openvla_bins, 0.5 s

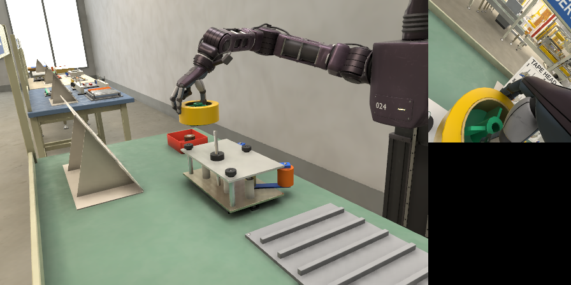R -64 -99 986, 6 95 30, -91 18 -37, 61, tips 12 4 105, 20 78 107, 4 77 105, -9 36 47, -18 35 42. Base. Camera 445, -7 -95 -30

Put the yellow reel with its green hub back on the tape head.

158 141 84 128 119 125 145 128 128 128 128 128 128 128 128 128 128 128 128 128 128 128 128 128 128
